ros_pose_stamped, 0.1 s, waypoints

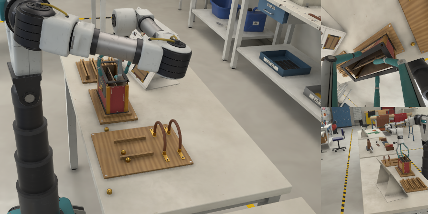R 367 83 156, 3 31 -95, -94 -31 -13, 64, tips 0 -52 198, 2 1 190, -46 39 199. Base. Camera -138 -1256 909, 41 75 -53, 90 -43 8
pose: {position: {x: 0.3674, y: 0.0827, z: 0.1556}, orientation: {x: -0.807, y: 0.570, z: 0.078, w: 0.137}}
gripper: {position: 0.0636}
thumb: {thumb_x: 0.0000, thumb_y: -0.0521, thumb_z: 0.1985}
index: {index_x: 0.0020, index_y: 0.0014, index_z: 0.1902}
middle: {middle_x: -0.0459, middle_y: 0.0386, middle_z: 0.1991}
base: {forward: 0.0000, left: 0.0000, turn_left: 0.000}

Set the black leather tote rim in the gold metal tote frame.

pose: {position: {x: 0.3668, y: 0.0829, z: 0.1525}, orientation: {x: -0.806, y: 0.570, z: 0.078, w: 0.137}}
gripper: {position: 0.0494}
thumb: {thumb_x: 0.0020, thumb_y: -0.0151, thumb_z: 0.1925}
index: {index_x: 0.0030, index_y: 0.0014, index_z: 0.1902}
middle: {middle_x: -0.0169, middle_y: -0.0134, middle_z: 0.1891}
base: {forward: 0.0000, left: -0.0005, turn_left: 0.000}
